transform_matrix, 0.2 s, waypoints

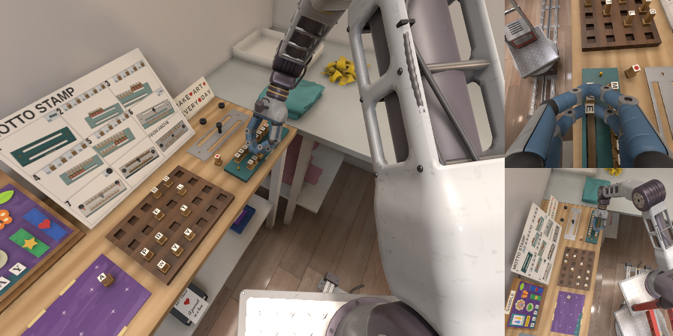R 757 197 57, -49 30 -82, 53 85 0, 0, tips 18 -4 146, 18 6 146, -18 13 147, -18 -11 147. Base. Head 2 52. Camera 278 193 578, 61 2 -79, 4 -100 0
matrix: -0.695 0.527 -0.490 0.757 0.433 0.850 0.299 0.197 0.574 -0.005 -0.819 0.057; gripper: 0.000; thumb: 0.018 -0.004 0.146; index: 0.018 0.006 0.146; middle: -0.018 0.013 0.147; ring: -0.018 -0.011 0.147
base: 0.000 0.000 0.000
head: 0.040 0.910

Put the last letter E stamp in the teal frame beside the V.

matrix: -0.695 0.527 -0.490 0.758 0.433 0.850 0.299 0.199 0.574 -0.004 -0.819 0.053; thumb: 0.018 0.010 0.138; index: 0.018 -0.017 0.133; middle: -0.018 -0.013 0.134; ring: -0.018 0.015 0.133
head: 0.042 0.910
